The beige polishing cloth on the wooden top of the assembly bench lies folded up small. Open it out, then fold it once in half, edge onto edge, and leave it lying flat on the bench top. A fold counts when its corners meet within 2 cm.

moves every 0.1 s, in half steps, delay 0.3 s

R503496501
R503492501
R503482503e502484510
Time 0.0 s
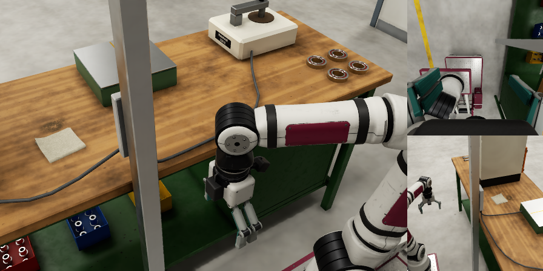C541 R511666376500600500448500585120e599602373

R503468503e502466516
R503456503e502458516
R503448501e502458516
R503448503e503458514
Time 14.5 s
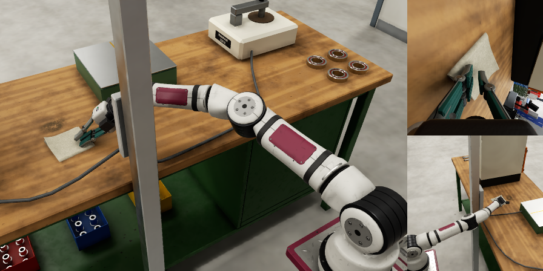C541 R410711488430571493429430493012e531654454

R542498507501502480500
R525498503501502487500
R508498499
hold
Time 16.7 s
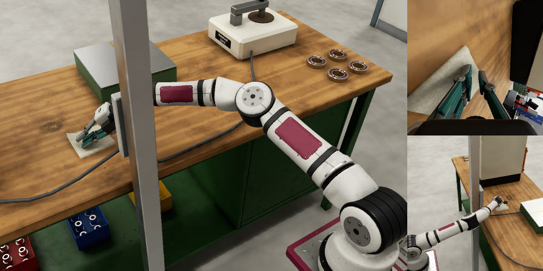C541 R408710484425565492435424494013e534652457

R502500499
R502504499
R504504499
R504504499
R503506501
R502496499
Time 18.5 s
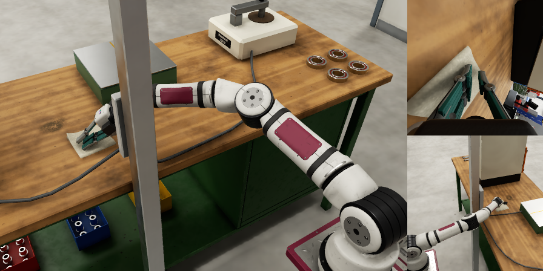C541 R408711484425565492435424494013e534653457

R558500511503504464500
R558500511502504463500
R558500511502506461500
R552500507503504464500
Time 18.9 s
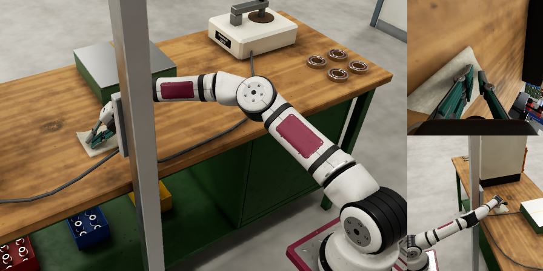C541 R419712486441581496419441495012e534643454

R543498507503504469500
R527498504501502480500
hold
hold
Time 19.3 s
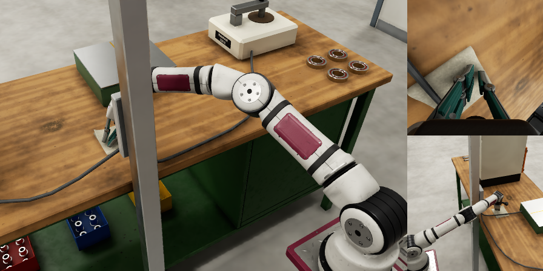C541 R430712488464593499407464497012e530640450

hold
R502500499
R504500500
R507500502
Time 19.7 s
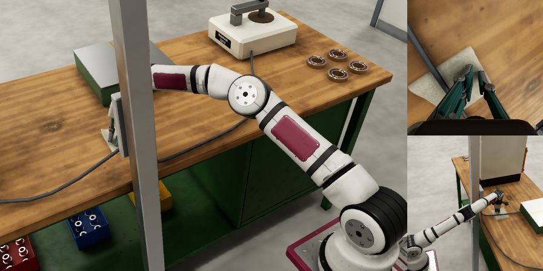C541 R431711489466594499406466497012e529641449

R508482503499504503500
R507450502500512504500
R512430504500522504500
R523434510497530503500
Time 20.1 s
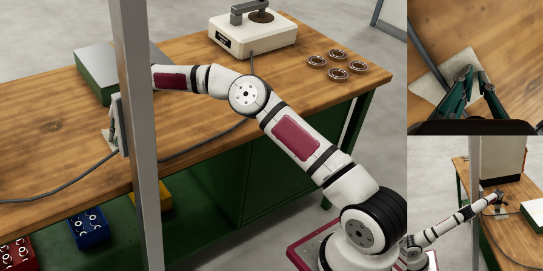C541 R432711489466594499406466497012e530639449

R539456523498536501500
R554478533499540498500
R560494537499542496500
R562502538500542496500
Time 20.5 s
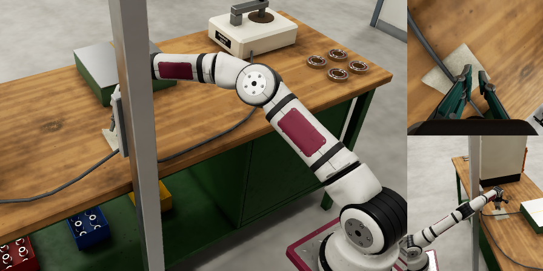C541 R436699491464593505408464515013e536627448

R548514528497540493500
R527534519492536486500
R506544509492530484500
R496544501492524486500
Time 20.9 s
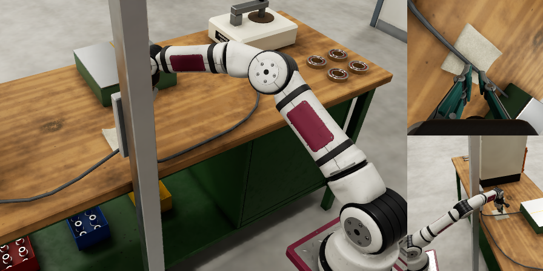C541 R448699499470594515416467544013e541621447

R497530499494516491500
R499512498
hold
R501496497500500500500
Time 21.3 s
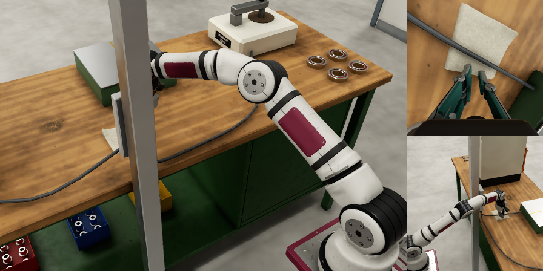C541 R449709501484598514425479563013e532630447

hold
hold
R500500500
R497502499
R497502497
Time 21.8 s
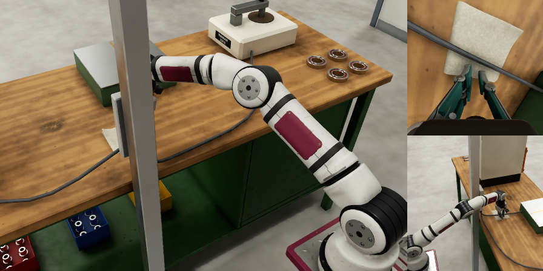C541 R449709501484598514426479564013e532631446

R499502498
R502504499
R502504499
R502496499
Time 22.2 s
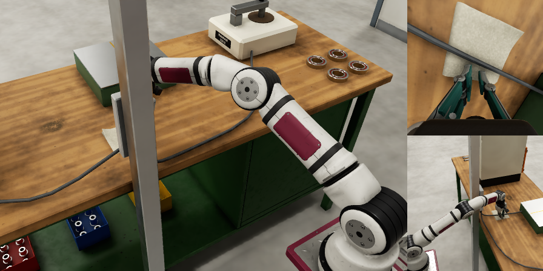C541 R448711501484598514426479564013e531632446

hold
hold
hold
hold
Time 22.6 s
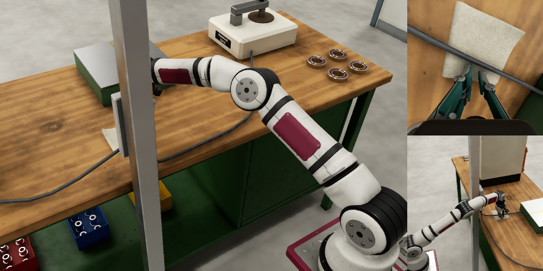C541 R448711501484598514426479564013e531632446

hold
R504498499
R504500499
R502500499
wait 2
R528500506497500497500
R553502515496502495500
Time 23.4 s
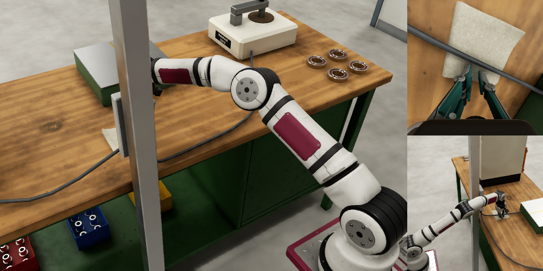C541 R448711501484598514426479564013e531632446

R566502521496502495500
R566502519496502495500
R566502519496502495500
R563502518494504496500
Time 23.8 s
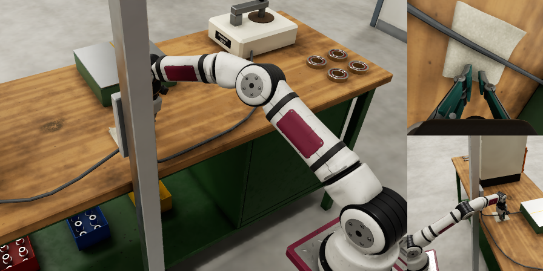C541 R459711504487599511426483565013e536629449

R564502516494514496500
R563502512496524495500
R558502510496534495500
R555502508495542498500
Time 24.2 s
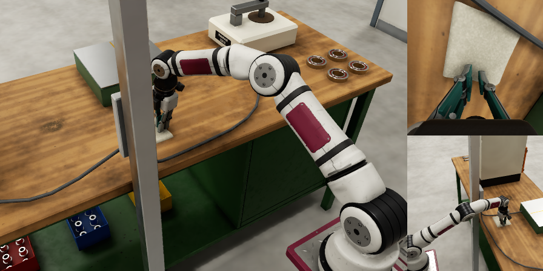C541 R472711508491599509431487571013e543624452

R554502507495546498500
R556502506497548497500
R555502504497548497500
R555502502497548497500
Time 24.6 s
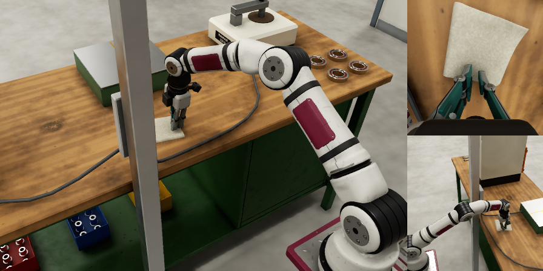C541 R483712510495600508456491589013e548619451

R553502503497548497500e517486500
R548502502497548499500
R543502500498548501500
R540502499498548501500
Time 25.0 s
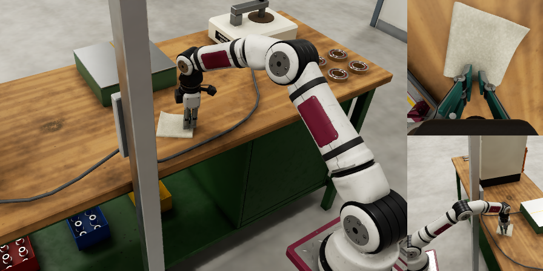C541 R494712511499600507490493599013e551615450

R541502501496548500500
R543502500496548500500
R542502498498548501500
R542502498500548500500
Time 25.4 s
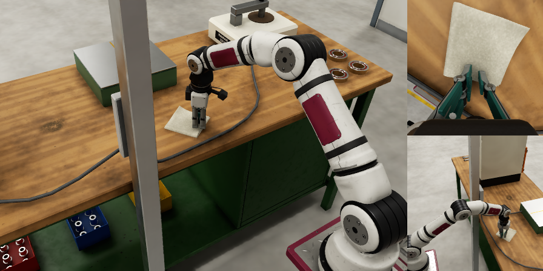C541 R501712511501600505522495597013e553611449

R542502498497548499500
R539502500497542499500
R526502500500526500500
R510502498500510500500
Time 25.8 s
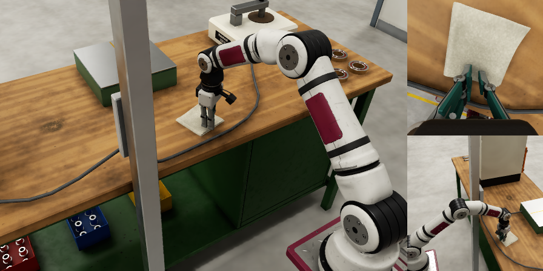C541 R511712511502600503558497581013e555608447

hold
R502502499
R503498503500502500509
R508476520498510501500
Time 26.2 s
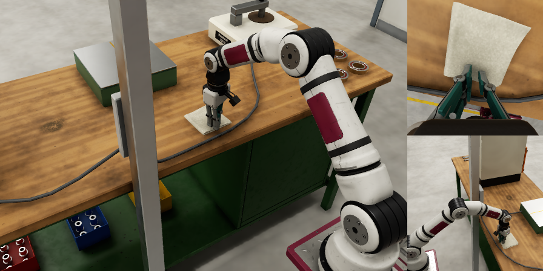C541 R513712511502600502565497576013e556607446

R512454542497520503500
R515462561495528504500
R518484568495532504500
R514510551497524503500
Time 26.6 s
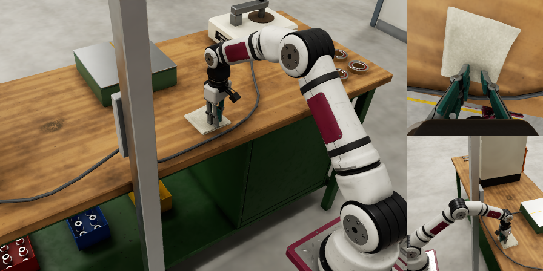C541 R514707516501600501570498571022e557608448

R509522529499514503500
R503516514501508502500
hold
hold
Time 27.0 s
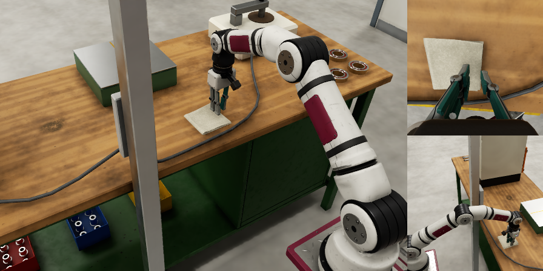C541 R516709527499600498582502557022e557617455

hold
R501498497
R500500496
R499500496501498502500
R499500498
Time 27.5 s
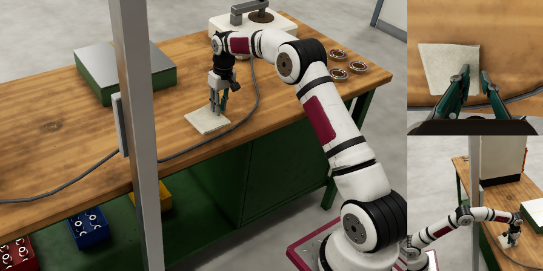C541 R516709528499600499583502556022e557618455

R501502497
R501506497
R501508497
R502508499
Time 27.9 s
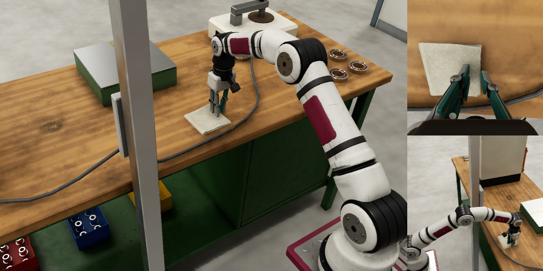C541 R516710527498600499582502557022e557618455

R502506499
R502506499
R502496499
hold
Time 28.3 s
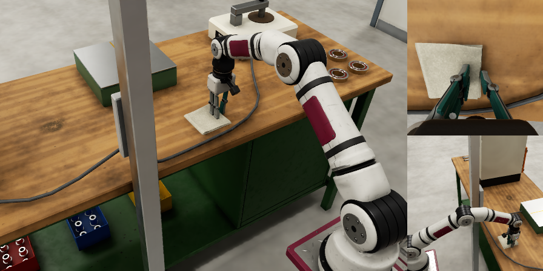C541 R516712527498600499582502557022e556619455

hold
hold
hold
hold
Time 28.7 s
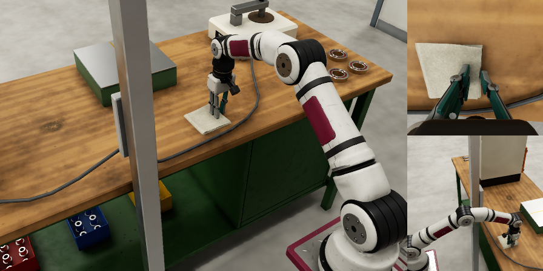C541 R516712527498600499582502557022e556619455

R502500499
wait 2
R501500497500500500490
R499500496500500500490
R499500496502500499490
R499500498502500499494
R499500496500500500495
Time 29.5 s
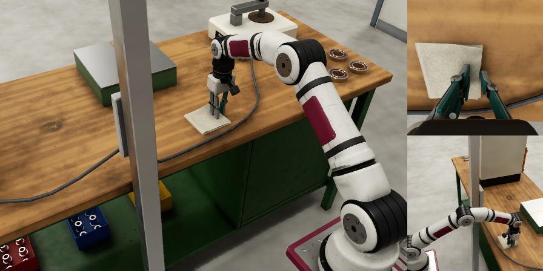C541 R515712527498600499582502557012e556619455

R501494497
R499472496502500499500
R499446496503500497500
R490436491504500494500
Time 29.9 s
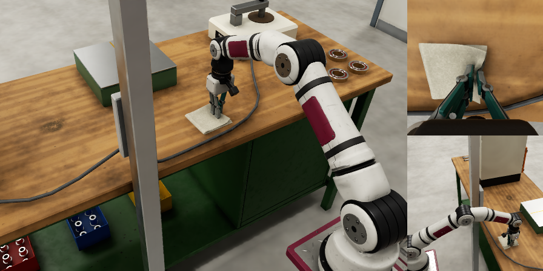C541 R515712527498600499582502557006e556618455

R481442486505500491500
R485464489
R499484496
hold
